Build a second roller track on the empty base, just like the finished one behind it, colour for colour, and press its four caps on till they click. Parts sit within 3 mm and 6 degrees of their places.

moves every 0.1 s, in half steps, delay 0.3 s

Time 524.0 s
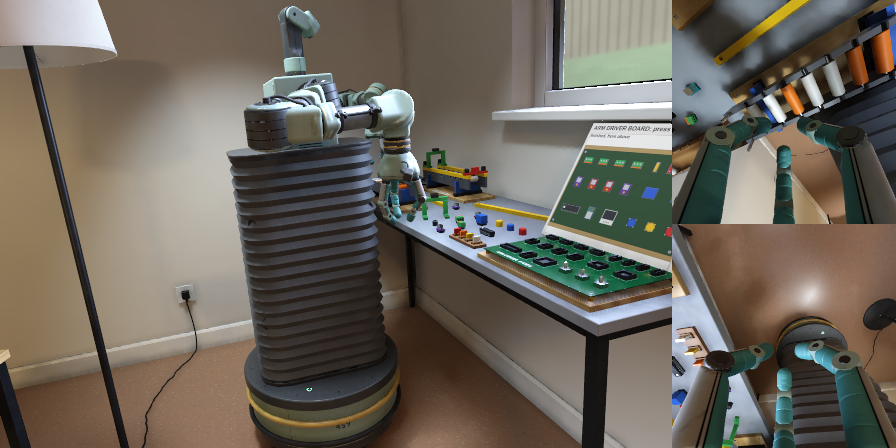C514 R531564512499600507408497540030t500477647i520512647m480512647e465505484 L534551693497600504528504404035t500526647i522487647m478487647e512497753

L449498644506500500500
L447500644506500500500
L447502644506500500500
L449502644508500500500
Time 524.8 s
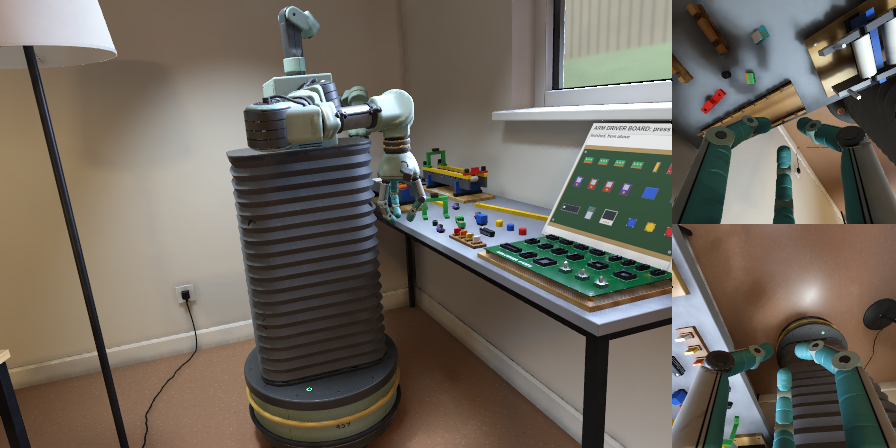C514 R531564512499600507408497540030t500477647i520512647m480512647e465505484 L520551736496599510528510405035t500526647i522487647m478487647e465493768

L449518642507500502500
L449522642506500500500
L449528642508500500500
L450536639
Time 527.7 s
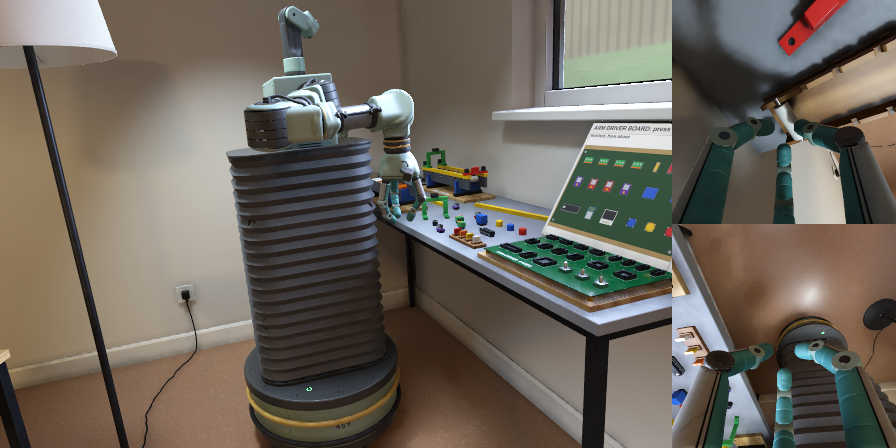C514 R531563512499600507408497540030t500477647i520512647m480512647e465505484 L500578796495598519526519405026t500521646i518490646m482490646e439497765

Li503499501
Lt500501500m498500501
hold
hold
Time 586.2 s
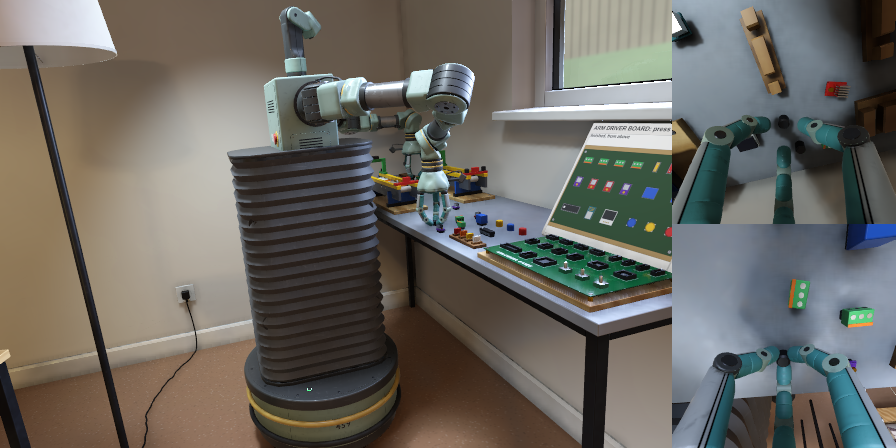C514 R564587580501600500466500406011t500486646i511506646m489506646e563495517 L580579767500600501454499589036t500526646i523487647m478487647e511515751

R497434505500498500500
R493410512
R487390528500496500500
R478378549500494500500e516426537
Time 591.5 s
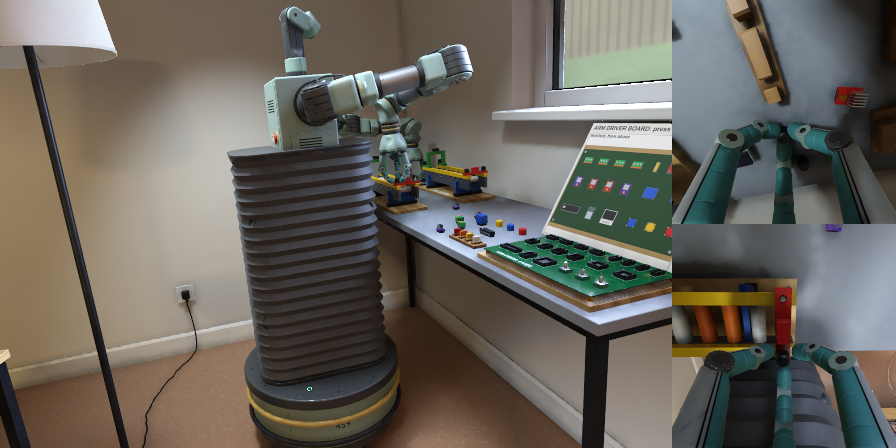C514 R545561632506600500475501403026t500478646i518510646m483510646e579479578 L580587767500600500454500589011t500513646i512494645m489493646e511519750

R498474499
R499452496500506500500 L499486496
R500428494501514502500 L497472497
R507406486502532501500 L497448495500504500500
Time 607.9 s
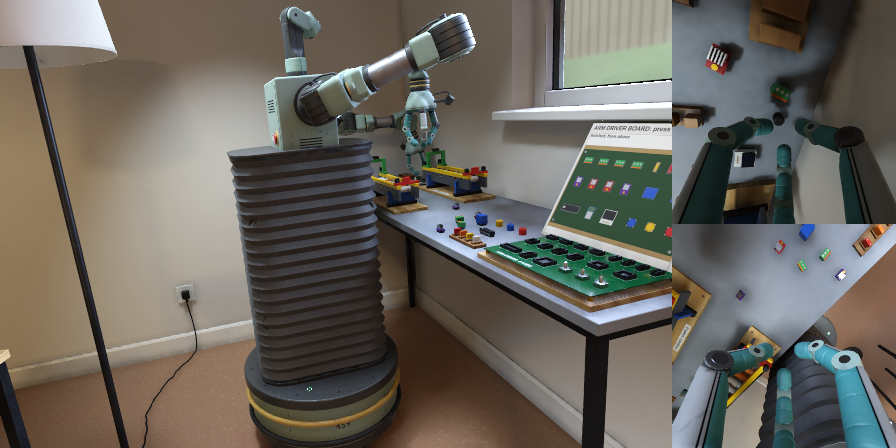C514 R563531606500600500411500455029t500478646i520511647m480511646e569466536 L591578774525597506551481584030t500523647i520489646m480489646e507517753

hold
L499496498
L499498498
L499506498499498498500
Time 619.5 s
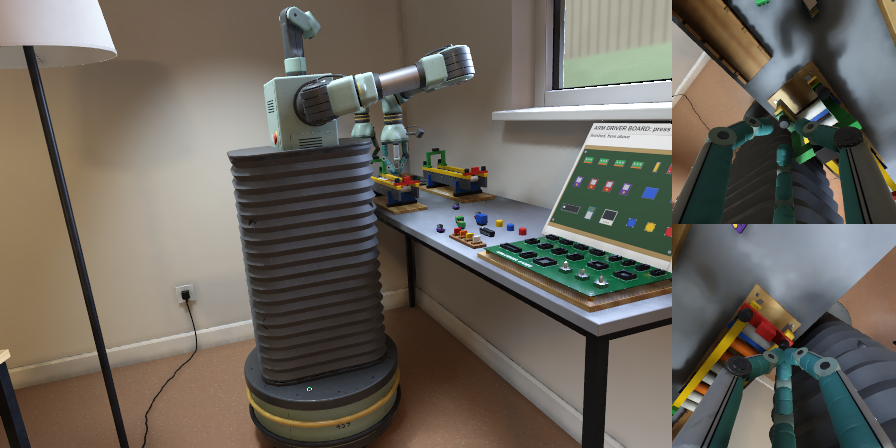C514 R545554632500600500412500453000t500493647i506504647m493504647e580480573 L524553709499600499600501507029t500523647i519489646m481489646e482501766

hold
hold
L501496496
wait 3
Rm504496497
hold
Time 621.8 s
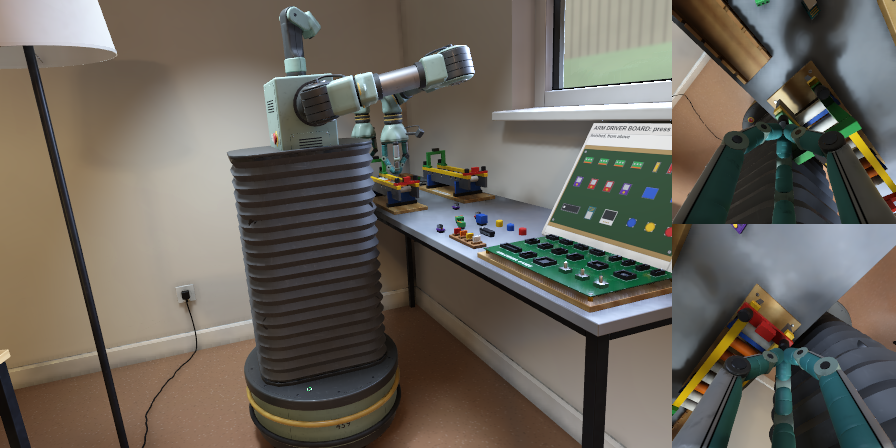C514 R545554632500600500412501453000t500492647i506503647m493503647e580480573 L524553709499600499600501507002t500508646i509495647m492495647e483501765

R499526498 L497526497m507504496
R498528499 L497528497t500495498
R498526501 L497524497t500495498i494503497m506504497
R498522499 L497522497
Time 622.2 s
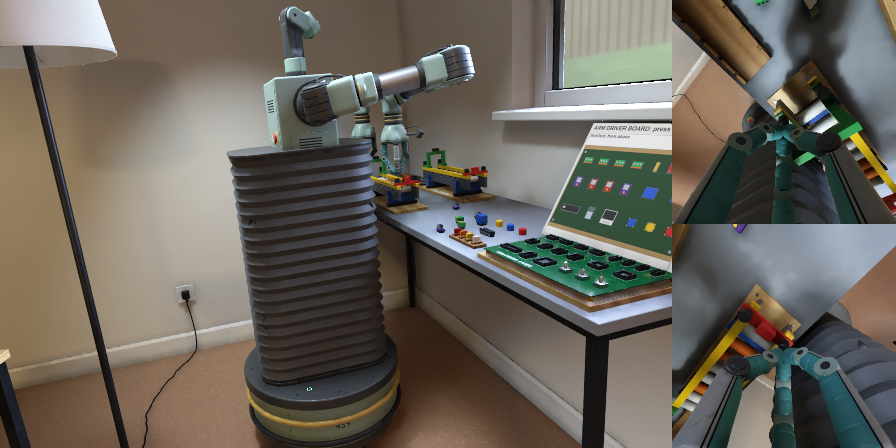C514 R545554632500600500412500453000t500492647i506503647m493503647e580480573 L524554709499600499600501507000t500507647i507496647m493496647e483501765

R498520499 L497518497
hold
R502518499 L502516499
Ri495499498 L502516499t500492496i491504496m509505495
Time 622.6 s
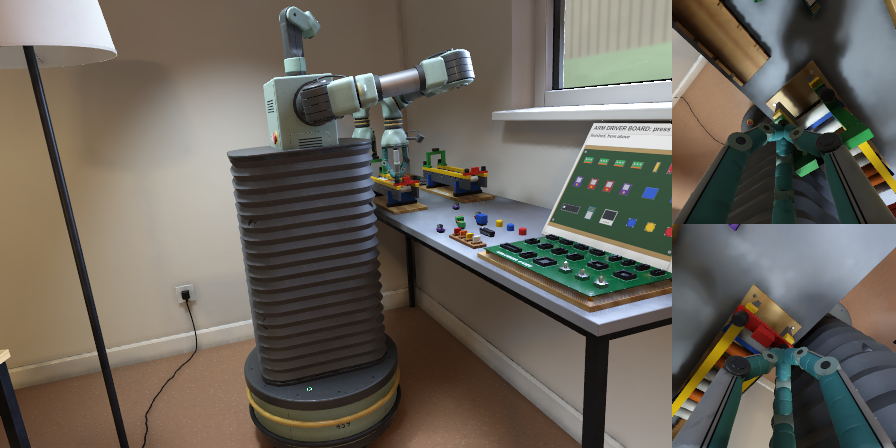C514 R545558632500600499411500454000t500492647i506503646m493503647e580483574 L524558709500600500600500506000t500507647i507496646m494496647e483503765

R502518499501500502500t500504498m504498498
hold
Rt500506497i492497497m508496497
R500520500t500507497i491497497 L499518498
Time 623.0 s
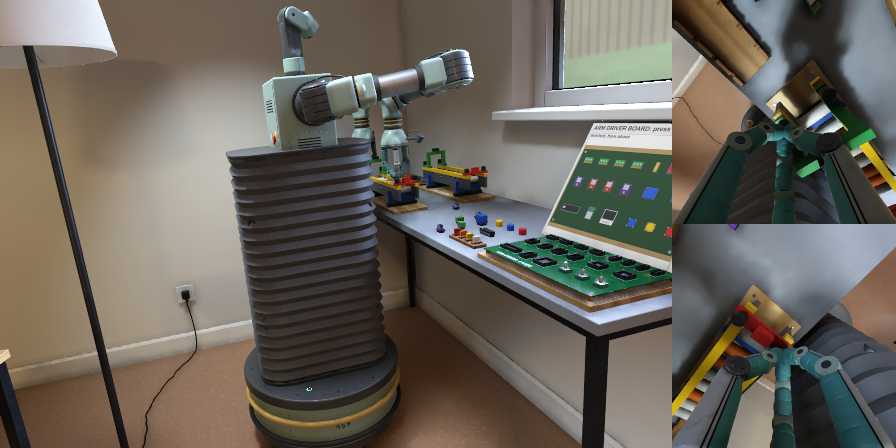C514 R545558632500600499411500454000t500492647i506502646m493502646e580483574 L524558709501600500600499506000t500507647i507497646m493497647e483503765

R500524500 L499522498
R500528500t500507497i490496497m508496496 L499524498
Lt500493497
hold
Rm509497496 L502524499
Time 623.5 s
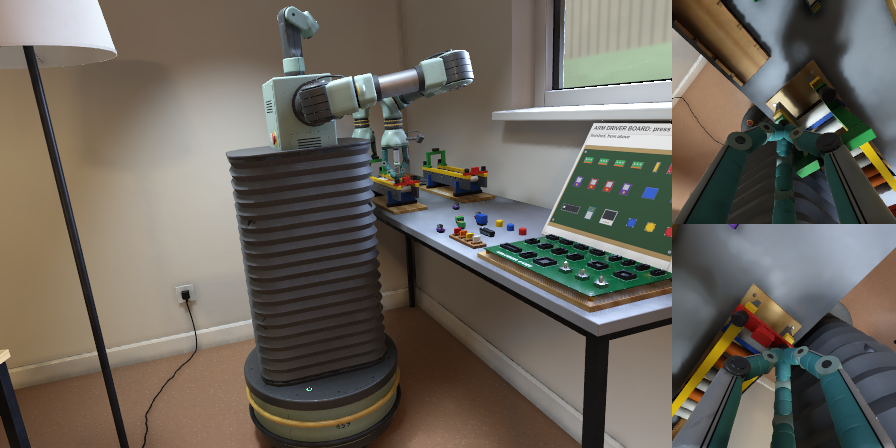C514 R545558632500600500411500454000t500492647i507502646m493502646e580483574 L524558709501600500600499506000t500507647i507497646m493497647e483503765

Rt500509496
L500524500i492504497
Rt500508497i491496497
hold
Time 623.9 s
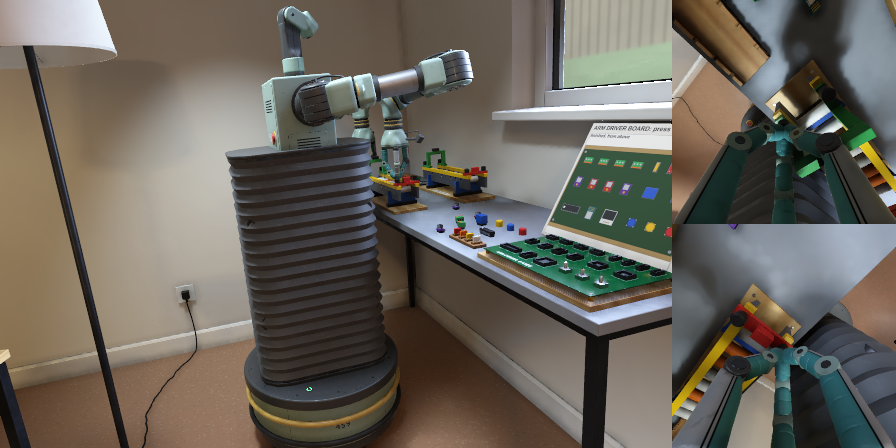C514 R545558632500600500411500454000t500492647i506502646m493502646e580483574 L524558709501600500600499506000t500506647i506497645m494496647e483503765

hold
hold
R499526498
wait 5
R499498498 L499496498500502500500
R504474499500502500500 L499468498500506500500
R526462505500510500500 L510440499500520500500
R549460512500520500500t500508496i491495495m510495495 L522420505500536500500t500493496
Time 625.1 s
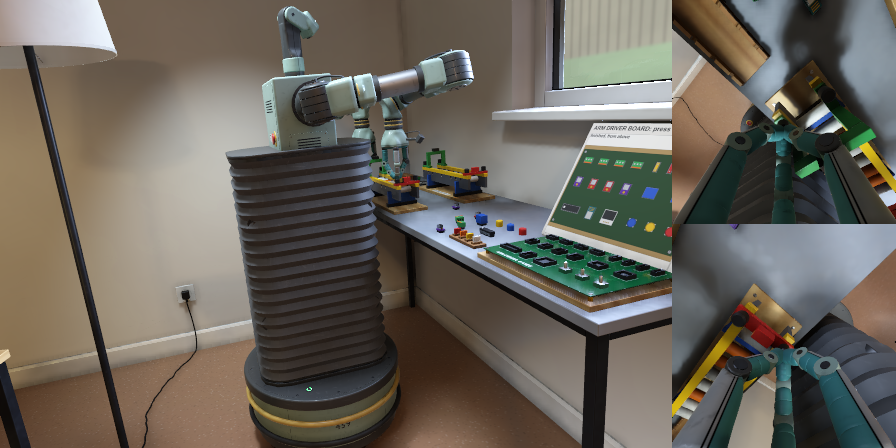C514 R545558632500600500411500454000t500493647i505502646m493503647e580483574 L524558709501600500600499506000t500506647i506497645m494496647e483503765

R571472516502528499500t500509496i490494494 L549426512500558500500t500492496i491505495m510506494
R581492518502532499500t500510495i489494493m511494494 L574452520500572500500t500491495i490506494m512507493
R573512516502528499500i488493493m512493493 L580498522501578502500t500490495i488507493m513508492
R553526511t500511494i487492492m513493492 L574536522501574502500t500489494m514508491
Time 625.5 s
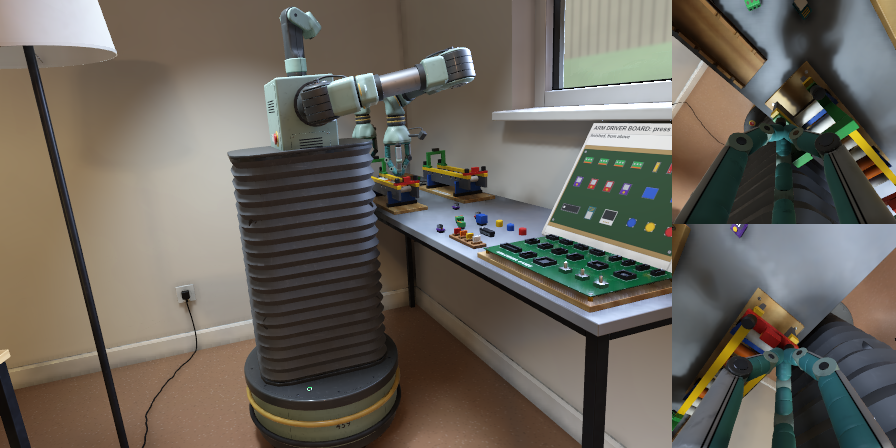C514 R548555633500600500409500457000t500492647i505503647m493503647e580481572 L525552709501600500600499498000t500507647i506496647m494496647e484500765

R528524505499510498500t500512493i486492491m514492491 L549556514500558500500t500488494i486508492m514509491
R511516501t500513493i485491490m515492490 L527558507500538500500t500488493i486508491m515509490
R500512500t500506497i492496496m507496496 L509546502499522498500t500494497i493504496m508505495
R498514499t500504498i494497497m505497497 L501536498t500496498i496502498m505503497
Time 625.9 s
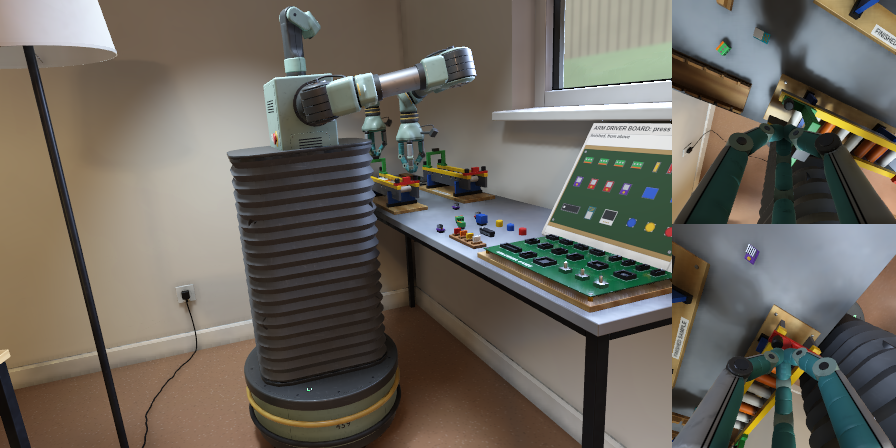C514 R559555636499600500404500471000t500493648i505503647m493503647e580482570 L536549712499600500592500462000t500506647i506497646m494496647e489497764

R498520499i495498497 L499530496t500496498
R499526498 L499526498
R499526498t500509495i490495494m510494494 L499522498t500494497i492504496m509505495
R499524498501500502500t500518489i479489485m521488484 L499522498
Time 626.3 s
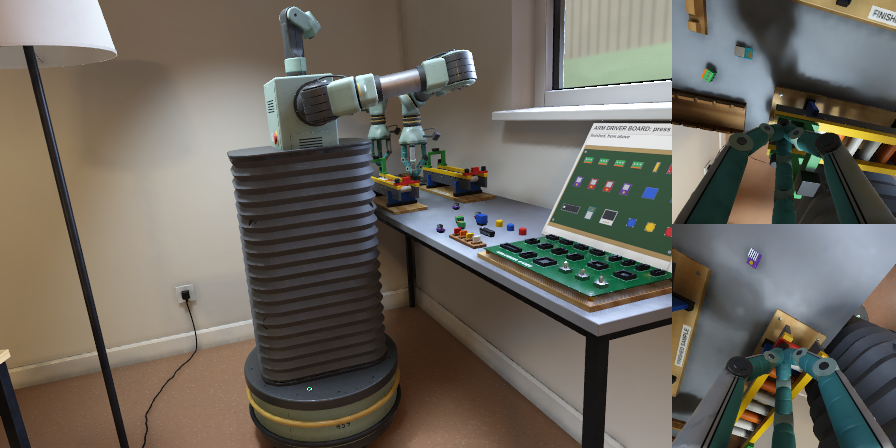C514 R561557636500600500404500473000t500492648i505503647m493503647e580483571 L540557714499600499585500447000t500507647i506496647m494496647e490500763

Rt500514492i483491490m517491489 Lt500493496
Rt500510495i489494495m512494493
Rt500508497i492495497m509496496 Li492505496m509506495
R499522498 Lt500493497
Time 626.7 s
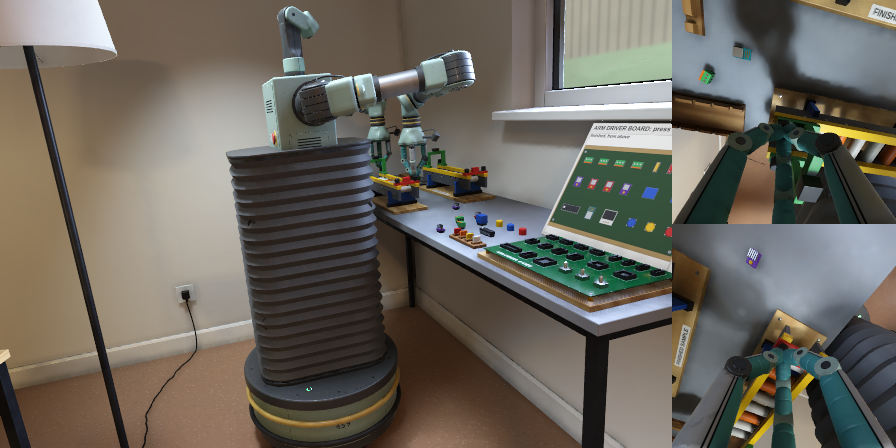C514 R560558636501600500404501473000t500492647i505502646m493503647e580484571 L539558714501600500584499446000t500507647i507496646m493496647e490500763

R499518498t500507497 L499516498
R499494498t500501498i499499499m503499497 L499494498t500500498i498501498m503502497
R497466497t500489499i511506501m492506499 L496466499498500501500t500512500i509495500m491495500
R498432492500500500500t500486499i519511501m484510499 L493432504t500517500i517491501m484491500
R493402481t500482500i518510501m484510500 L486402510499500498500t500518501i516491501m484491501
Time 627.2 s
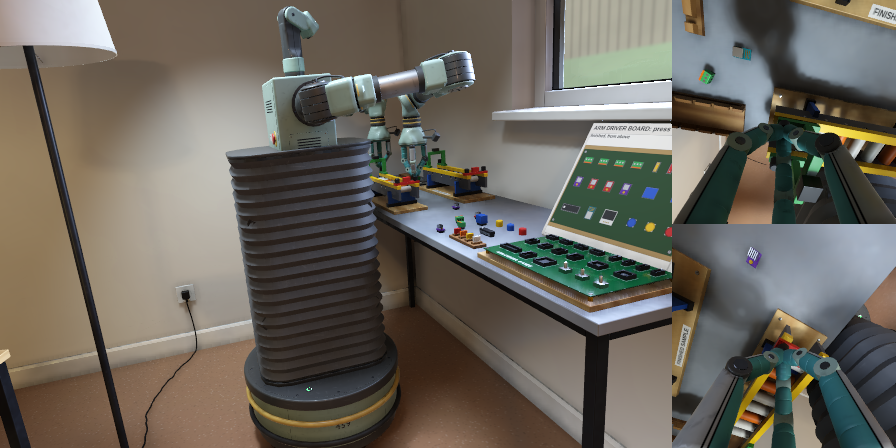C514 R560558636501600501404501473000t500493647i504503646m493503647e580484570 L540558714500600500584499446000t500506647i507496646m493496647e490500763

R486394456 L470392527t500511500
R484400432t500494500i505503500 L455398547m495497500
R482422408 L441418567
R482442393 L434440580t500501500i501499500
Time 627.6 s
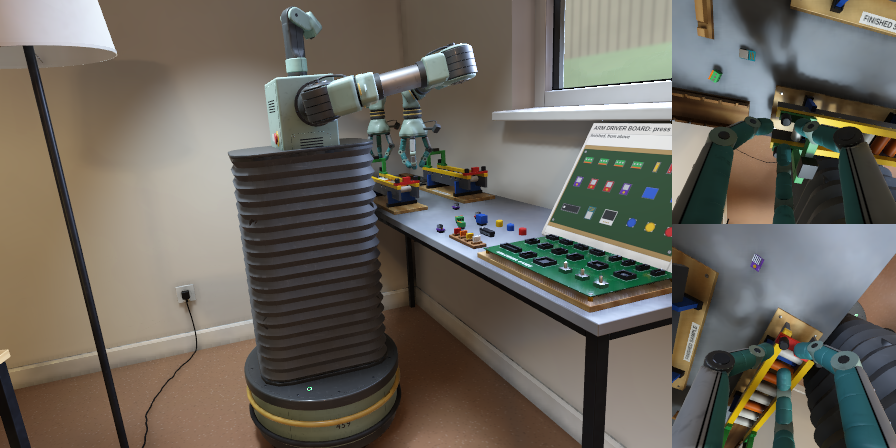C514 R561549635500600500404500473033t500476646i521512647m479512646e579479569 L539549715500600499584499446033t500525647i521488647m479488647e489497764

R482466393 L434464580
R485480405 L440480570501500502500
R488490433500500500500 L457490547
L474494528
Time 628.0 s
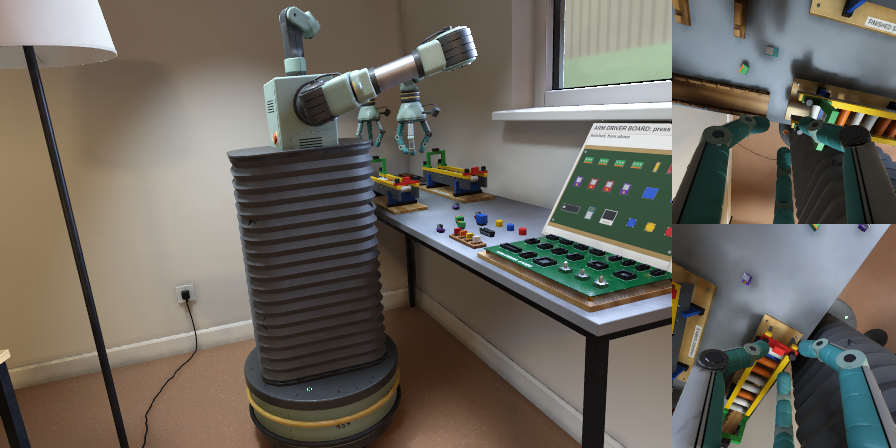C514 R558537622501600501404501473040t500472646i524514647m476514646e576471556 L531537725501600499584499446040t500528647i524486647m476486647e477491767

hold
L497498503
hold
hold
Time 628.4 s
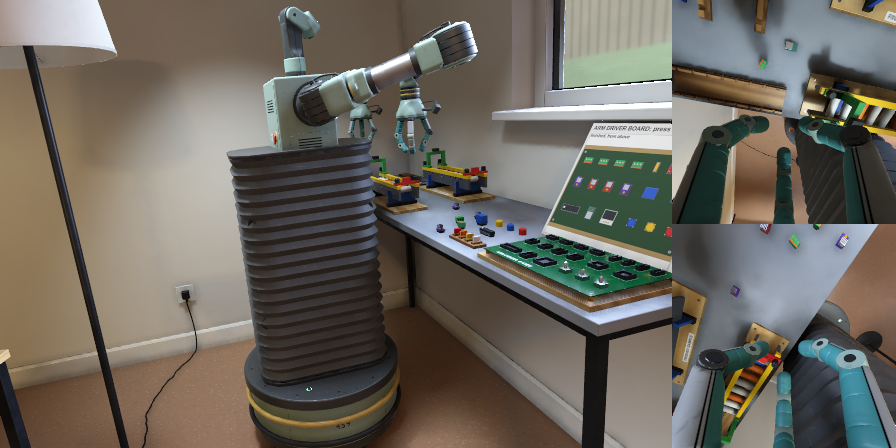C514 R557536612501600501404501473040t500472646i524514647m476514646e573470544 L524535732500600499584499446040t500528647i524486647m476486647e465490768

hold
hold
hold
hold
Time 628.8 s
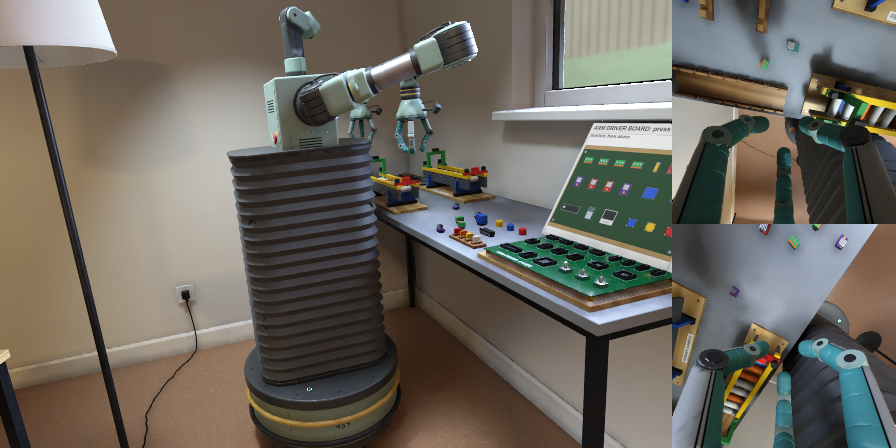C514 R557536612501600501404501473040t500472646i524514647m476514646e573470544 L524536733500600499584500446040t500528647i524486647m476486647e465490768

hold
hold
hold
hold
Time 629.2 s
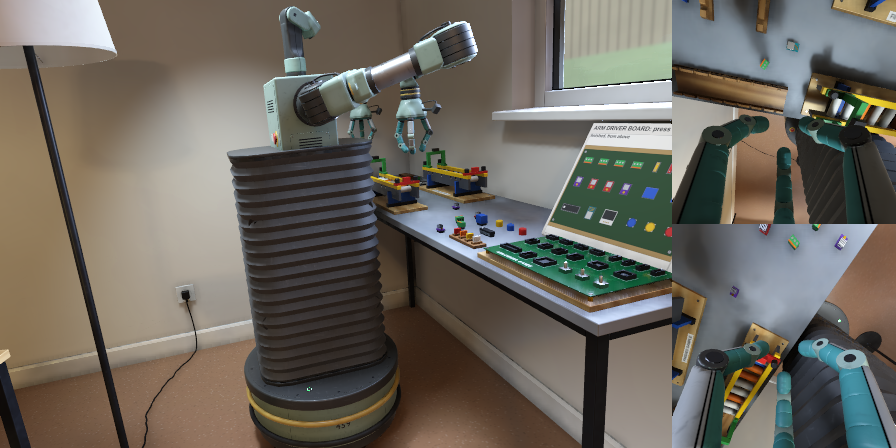C514 R557536612501600501404501473040t500472646i524514647m476514646e573470544 L524536733500600499584500446040t500528647i524486647m476486647e465490768

hold
hold
hold
hold
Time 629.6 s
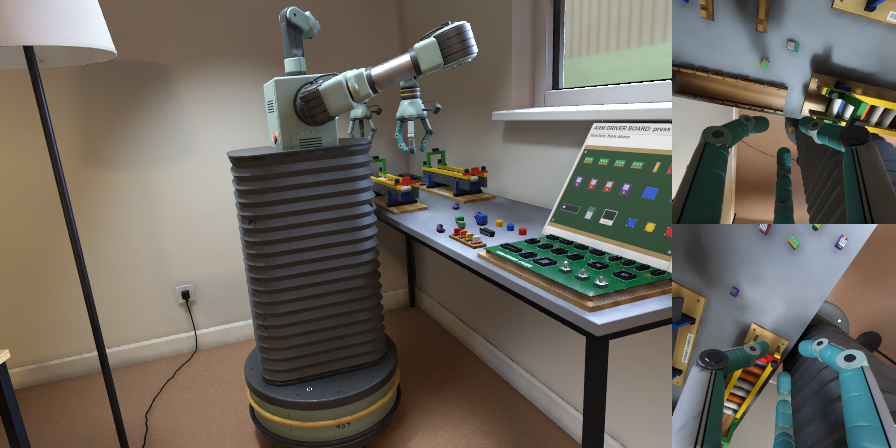C514 R557536612501600501404501473040t500472646i524514647m476514646e573470544 L524536733500600499584500446040t500528647i524486647m476486647e465490768

done
